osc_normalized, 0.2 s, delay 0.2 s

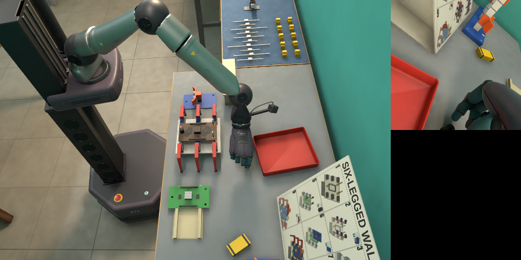R 563 -403 27, 0 0 -100, -17 -99 0, 14, tips 15 26 125, 15 68 126, 6 43 72, -10 41 63, -22 39 56. Base. Camera 426 -919 972, -2 58 -81, 98 -13 -12

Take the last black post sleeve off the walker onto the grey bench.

[-0.133, 0.089, 0.193, 0.000, 0.000, 0.000, 0.71, 0.000, 0.000, 0.000, 0.000, 0.000, 0.000, -0.001, -0.002, 0.007, 0.000, 0.000, 0.000, 0.000, 0.000, 0.000, 0.000, 0.000, 0.000]
